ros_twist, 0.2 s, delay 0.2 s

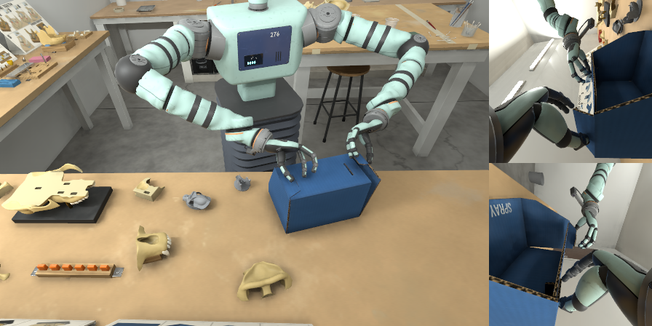R 543 -52 156, 83 15 -54, 4 95 32, 33, tips 4 13 103, 17 46 105, 3 71 105. L 550 111 177, 81 -33 -48, 2 84 -54, 50, tips 12 -8 104, 18 -71 106, 3 -71 105. Base. Camera 993 -299 655, -72 16 -67, 26 96 -4

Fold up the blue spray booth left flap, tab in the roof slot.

right_twist: {linear: {x: 0.000, y: 0.000, z: 0.000}, angular: {x: 0.00, y: 0.00, z: 0.00}}
right_gripper: {position: 0.037}
right_thumb: {thumb_x: 0.000, thumb_y: 0.000, thumb_z: 0.000}
right_index: {index_x: 0.000, index_y: 0.000, index_z: 0.000}
right_middle: {middle_x: 0.000, middle_y: 0.000, middle_z: 0.000}
left_twist: {linear: {x: -0.002, y: -0.005, z: 0.002}, angular: {x: 0.00, y: 0.00, z: 0.00}}
left_gripper: {position: 0.050}
left_thumb: {thumb_x: 0.006, thumb_y: -0.003, thumb_z: 0.000}
left_index: {index_x: 0.000, index_y: 0.000, index_z: 0.000}
left_middle: {middle_x: 0.000, middle_y: 0.000, middle_z: 0.000}
cmd_vel: {linear: {x: 0.000, y: 0.000}, angular: {z: 0.00}}
